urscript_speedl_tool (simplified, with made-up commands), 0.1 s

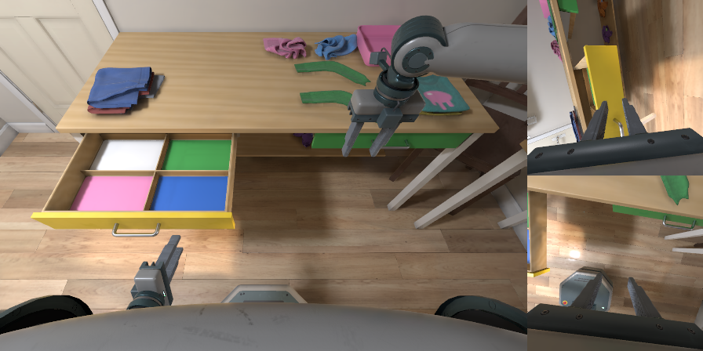R 245 458 373, 0 100 0, 100 0 0, 60. L -245 655 189, 1 51 86, 0 86 -51, 34. Base. Head 0 57. Camera 1366, 0 84 54, 100 0 0

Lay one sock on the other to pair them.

right: speedl(in_tool([-0.001, 0.004, 0.000, 0.00, 0.00, 0.00]), a=5)
right: rq_move(136)
left: speedl(in_tool([0.003, -0.001, -0.002, 0.00, 0.00, 0.00]), a=5)
left: rq_move(188)
set_base([-0.004, -0.301, 0.00])
set_head([0.00, 0.00])
